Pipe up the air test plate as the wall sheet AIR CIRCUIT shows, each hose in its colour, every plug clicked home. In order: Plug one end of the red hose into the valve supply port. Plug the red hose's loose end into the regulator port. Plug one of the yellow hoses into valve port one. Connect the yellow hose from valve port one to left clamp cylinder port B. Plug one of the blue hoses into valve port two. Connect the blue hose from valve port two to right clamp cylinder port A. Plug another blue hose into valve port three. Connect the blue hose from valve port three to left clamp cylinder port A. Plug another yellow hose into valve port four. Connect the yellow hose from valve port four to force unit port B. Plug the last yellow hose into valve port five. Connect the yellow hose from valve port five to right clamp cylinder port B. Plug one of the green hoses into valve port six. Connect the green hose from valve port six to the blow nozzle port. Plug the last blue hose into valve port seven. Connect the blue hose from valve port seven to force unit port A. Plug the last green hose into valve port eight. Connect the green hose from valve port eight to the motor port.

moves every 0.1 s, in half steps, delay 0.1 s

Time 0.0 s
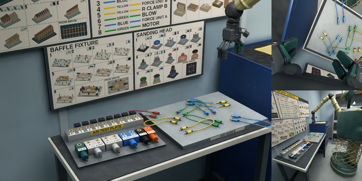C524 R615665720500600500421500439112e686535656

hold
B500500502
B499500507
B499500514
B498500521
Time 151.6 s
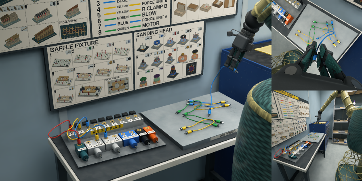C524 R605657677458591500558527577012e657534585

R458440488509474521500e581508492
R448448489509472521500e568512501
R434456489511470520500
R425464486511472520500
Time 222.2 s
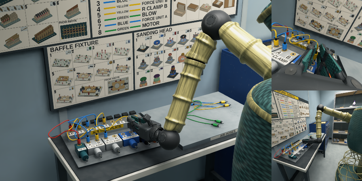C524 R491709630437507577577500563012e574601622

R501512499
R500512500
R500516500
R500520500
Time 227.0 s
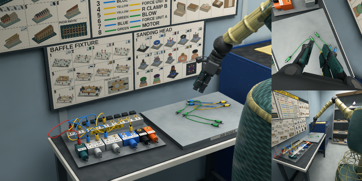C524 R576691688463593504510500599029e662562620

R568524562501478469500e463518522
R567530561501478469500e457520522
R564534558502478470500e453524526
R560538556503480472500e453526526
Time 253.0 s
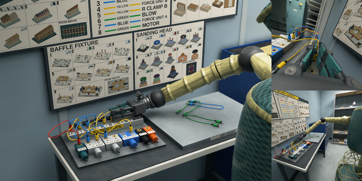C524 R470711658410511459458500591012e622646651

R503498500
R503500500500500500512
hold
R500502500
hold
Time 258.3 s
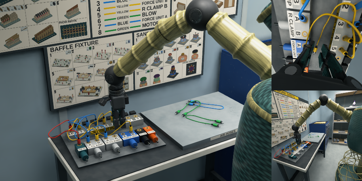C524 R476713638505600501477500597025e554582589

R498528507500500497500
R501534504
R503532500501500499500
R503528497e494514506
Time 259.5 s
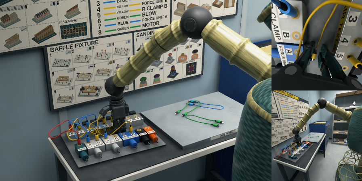C524 R477726639506600502478499598015e551590592

R500506497499500499493
R500506500501500499493
R500506500501500499494
R500506500499500499494
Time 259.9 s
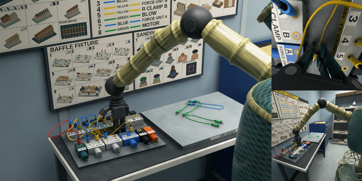C524 R477726639506600502478499598012e551590591

hold
hold
R500506497
hold
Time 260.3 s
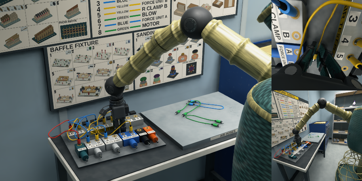C524 R477726639506600501478500598012e551590592

hold
R500500500
R500494500
R499482499501500501500
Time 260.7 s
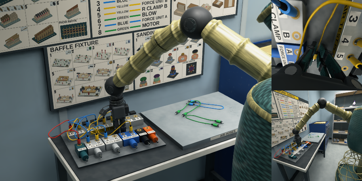C524 R477725639507600501478500598012e551590592

R500468497501502504500
R501460496503502509500
R500460497504504513500
R500462494505506517500
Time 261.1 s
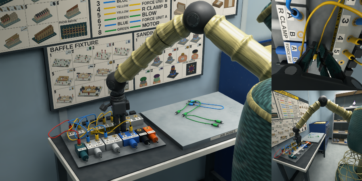C524 R477718638501600504480497598012e554582589

R499464490507508521500e534450492
R499468490509510527500
R500472489509512530500
R499476487509512533500
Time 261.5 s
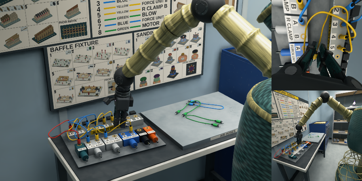C524 R477711636482598510489487599012e561571587

R500478486509514533500
R502480484509514533500
R502482482509514533500
R502486479509514533500
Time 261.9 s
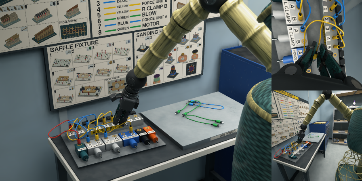C524 R477707633460590520503479598012e567563584

R502486476509514533500
R505488473509512533500
R505490473509514533500e517492509
R505492473508514531500e519500523
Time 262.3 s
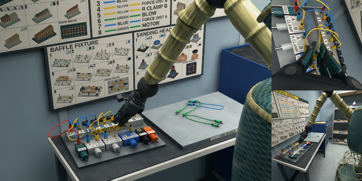C524 R477704628442576531519475595012e570560583

R506494475508514531500e515506527
R506492475509514533500
R503492472509514533500
R503492472509516533500e502526537
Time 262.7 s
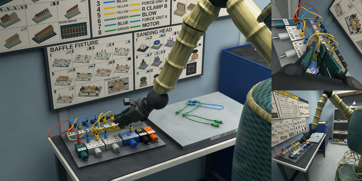C524 R479702622430558542535476591012e571562587

R505494473509516533500e505536551
R505498476509516533500
R502500476509516533500
R499502473511518531500
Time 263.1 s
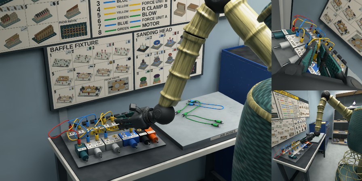C524 R480701617425537555551480584013e569570595

R499506476509520530500e466562525
R499512479507520530500e474578545
R497514483507522530500e468580536
R496516490507520527500e464572521
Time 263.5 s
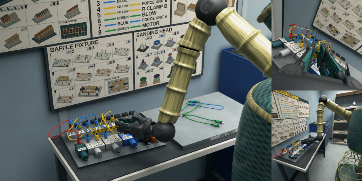C524 R480703612429518568567489573013e563584601

R493516496504518524500e475574529
R489514505501514518500e494566539
R485514520500512514500e501558538
R482512528500508511500
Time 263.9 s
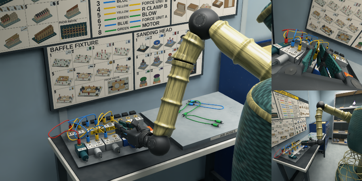C524 R478706614435507576576498565013e560597608

R481508529
R482506528
R485504522500500500500
R490502515
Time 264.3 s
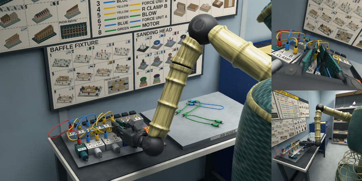C524 R474707620437505577577500564013e561601610

R493500510
R496500504
hold
hold
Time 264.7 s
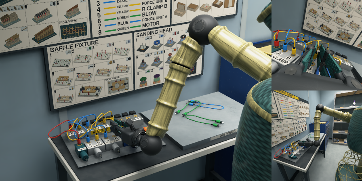C524 R473707621437505577577500564013e561602611

hold
R500506500
R500512500
R500516500
R500514500
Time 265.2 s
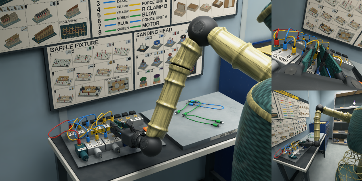C524 R473710621437505577577500564013e560604611

R500512500e493508496
R501512499
R501516499
R500520500
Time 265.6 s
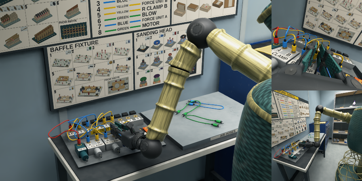C524 R473711621437504577577500563013e559605611

R500522500
R499524499
R500518497
R501516499
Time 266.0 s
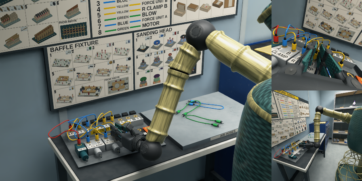C524 R473713621437503577577500563013e558607611

R500508500
R500500500
R501496499
R500496497
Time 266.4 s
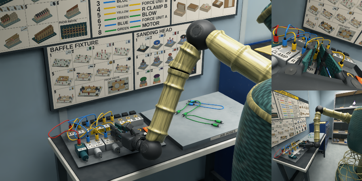C524 R473713621437505577577500564012e559606611

R500496497500500500500
hold
hold
R500498497
R501502499500500500512
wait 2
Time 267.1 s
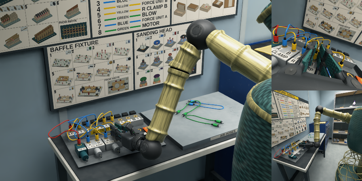C524 R473713621437505577577500563019e559606611

hold
R501500499
R504498493e496498496
R509496489e497492494
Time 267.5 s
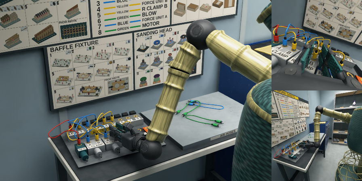C524 R474713621437505577577500563025e559606611

R513486482e503482494
R519474476e507478496
R523462475499498499500e517460497
R524456476496494496500e528448498
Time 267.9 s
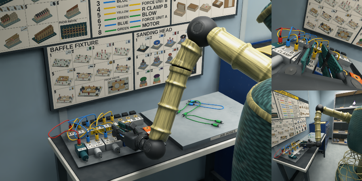C524 R478708616436506577577500564025e561601610

R524456485493490493500e542438504
R521460496489486488500e555434508
R518470507485480484500e569432514
R517480514483476483500e579436518
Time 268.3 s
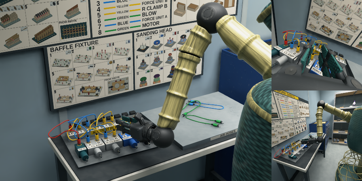C524 R482699615429517569570499572025e572587612

R517486517483474480500
R517488517482474478500
R517488517482472476500
R518488519484472474500
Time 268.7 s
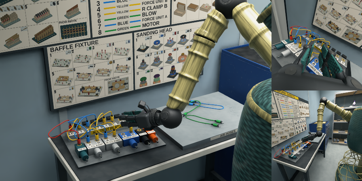C524 R486697618422536551554499584025e590575616

R518488519485472476500e575452503
R515488519486474474500e564456497
R515488519488474473500e558462494
R518488519489472474500e551466492
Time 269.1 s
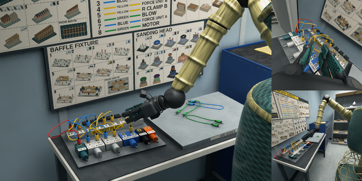C524 R489694622423555531536499593025e604566616

R518488519492472474500e543472492
R517488517492472474500e537478495
R518488519493470476500
R517486520496468479500
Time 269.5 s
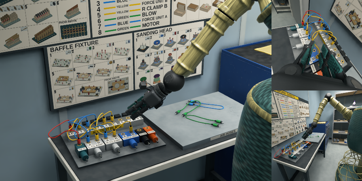C524 R493692626430570512515499599025e613561615

R518488519499466482500
R517488517499466484500
R517488517499466487500
R517488520500464489500
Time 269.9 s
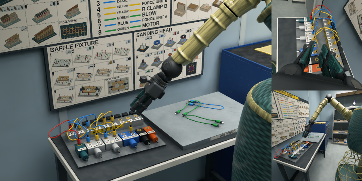C524 R497689630438578494489499599025e621564620

R517488520502462490500
R515488519502462493500
R517492517502464493500e532542536
R518494519502462493500e525542534
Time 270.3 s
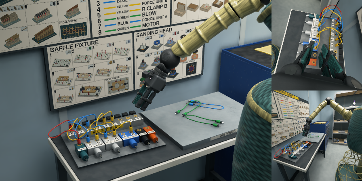C524 R501687634447582479462499593025e628571627

R519498520503462494500e516538529
R518500519503462494500e508534526
R518502519503462494500e502534523
R518502522504462493500e498530518
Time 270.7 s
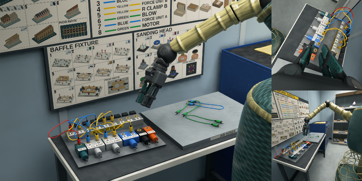C524 R506687639459585467437499578025e631579633

R518504519506464494500
R518502519504464496500
R518502519504462496500
R518502522506462494500
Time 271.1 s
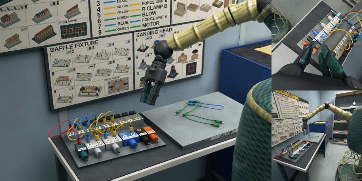C524 R510687643472588461418499557025e630584636

R518504522507464496500
R518504519506462497500e489520508
R518502519506462497500e489518508
R519502523507462496500e486514505
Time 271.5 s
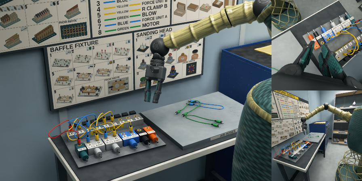C524 R514688648486590459405499531025e627588637

R519504520509462497500
R518502519507462499500
R518502522507464499500
R519504523507464499500
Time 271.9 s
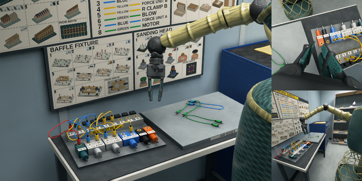C524 R518689653498592461400499504025e624590638

R521504522507462499500
R519502520507462502500e497508503
R518502522507462502500e500508503
R518502522507462502500e500506503
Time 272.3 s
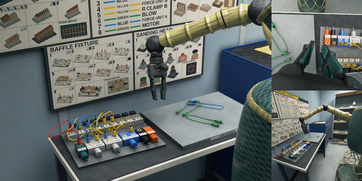C524 R523689658508594467403499475025e623592639

R518502522507462502500
R519502520507464502500
R518502522508464503500
R518502522507462504500
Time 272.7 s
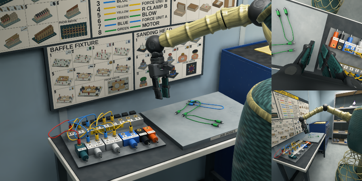C524 R527690663514596475414499449025e624592639

R519502520506462503500e514506506
R519502520506462503500
R518502522506462506500
R517502523506464506500
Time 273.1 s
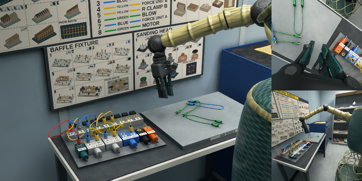C524 R531691668517597484433499426025e627593640

R518500522504464504500
R518502522504462504500e524508505
R517504520504462507500
R517506520504464507500
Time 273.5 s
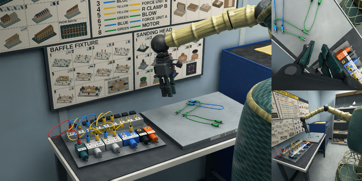C524 R535692672516598491456499410025e632594641

R518504522503464506500
R517506520503462506500
R517508520501462507500e532516511
R515510519501462507500e532518511
